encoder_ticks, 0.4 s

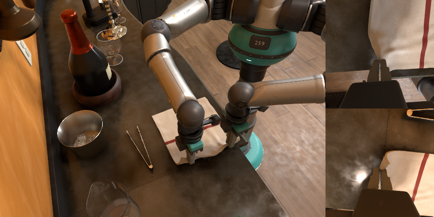R joints 97 26 -111 78 100 -73 93, 486 -107 62, 1 1 -100, -70 -72 -1, 4. L joints 97 18 -107 99 -86 74 -146, 383 -5 62, 1 0 -100, -70 -71 0, 4. Torso joints 316. Camera 844 13 773, -56 -31 -77, -39 92 -8
3152,2349,781,2932,3191,1215,3103,4,3148,2252,827,3170,1068,2891,393,4,316

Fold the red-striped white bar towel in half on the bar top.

3252,2505,761,3144,3197,1185,3147,6,3212,2176,868,3232,1131,2916,518,0,316
